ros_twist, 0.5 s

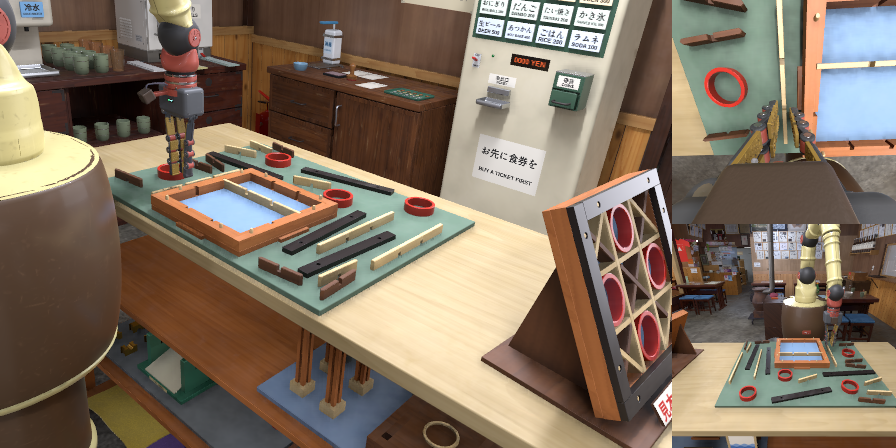R 448 103 73, 0 1 -100, 0 -100 -1, 18. Base. Camera -249 -889 507, 71 56 -42, 65 -76 8

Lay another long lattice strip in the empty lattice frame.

twist: {linear: {x: 0.044, y: 0.000, z: -0.013}, angular: {x: 0.00, y: 0.00, z: 0.00}}
gripper: {position: 0.018}
cmd_vel: {linear: {x: 0.000, y: 0.000}, angular: {z: 0.000}}
